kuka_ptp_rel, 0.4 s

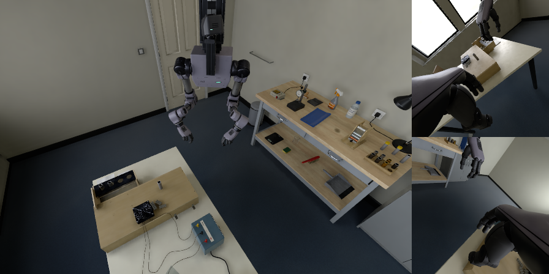R joints -17 -7 129 24 -90 -54, 321 -160 1091, 0 0 -100, 57 82 0, 52, tips 15 13 124, 24 80 125, 5 80 125, -11 40 66, -27 38 60. L joints -17 -8 129 24 -90 -54, 320 159 1091, 0 0 -100, -57 82 0, 52, tips 15 -13 124, 24 -80 125, 5 -80 126, -11 -40 66, -27 -37 60. Torso joints 747. Base. Camera 1372 121 2192, -70 -9 -71, -12 99 -1

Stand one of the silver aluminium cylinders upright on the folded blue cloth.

R: PTP_REL {A1 0.02, A2 -0.16, A3 -0.04, A4 -0.10, A5 -0.02, A6 -0.09}
R: GRIP(51.5)
L: PTP_REL {A1 0.00, A2 0.17, A3 0.03, A4 0.10, A5 0.01, A6 0.10}
L: GRIP(52.4)
SET_base({forward 10.4, left -45.4, turn_left -4.34})
